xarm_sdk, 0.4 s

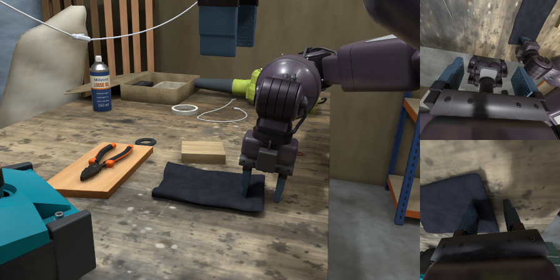R 603 -107 17, 10 1 -100, -99 -6 -10, 50. L 632 71 300, 0 0 -100, 0 -100 0, 94. Camera 521 518 344, 27 -90 -35, -96 -29 2
right.set_servo_cartesian([603.2, -107.2, 16.8, -174.4, 0.3, -86.7])
right.set_gripper_position(449)
left.set_servo_cartesian([631.8, 70.6, 300.0, 180.0, 0.0, 0.0])
left.set_gripper_position(850)

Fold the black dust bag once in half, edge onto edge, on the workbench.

right.set_servo_cartesian([603.1, -107.4, 11.3, -174.4, 0.4, -86.7])
